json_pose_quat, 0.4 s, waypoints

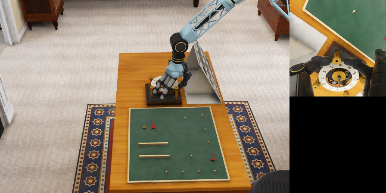R 767 -127 91, 1 1 -100, 69 72 2, 35, tips 0 -31 157, 30 114 165, 0 27 160, -30 116 164. Camera 600 1388 1205, 17 -78 -61, -98 -21 -1
{"arm": {"position": [0.767, -0.127, 0.091], "rotation": [0.003, 0.373, 0.928, 0.009], "gripper": 0.035, "thumb": [0.000, -0.031, 0.157], "index": [0.030, 0.114, 0.165], "middle": [0.000, 0.027, 0.160], "ring": [-0.030, 0.116, 0.164]}}

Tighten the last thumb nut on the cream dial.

{"arm": {"position": [0.766, -0.127, 0.099], "rotation": [0.003, 0.369, 0.929, 0.009], "gripper": 0.034, "thumb": [0.000, -0.029, 0.158], "index": [0.030, 0.125, 0.157], "ring": [-0.030, 0.123, 0.158]}}
